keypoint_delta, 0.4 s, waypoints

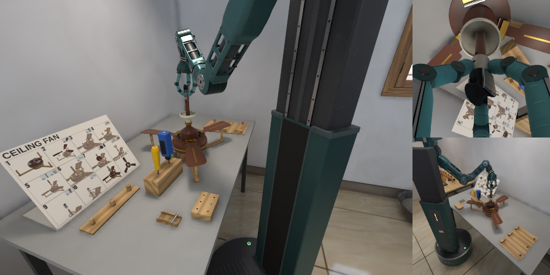R -102 179 943, -8 100 -5, -8 -6 -99, 21, tips 0 -19 151, 16 9 151, -16 9 151. Base. Camera 1249, -1 41 91, 100 3 0

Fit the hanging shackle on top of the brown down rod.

R488500492518498498520503526t500522487i474484483m526482481 B500500500
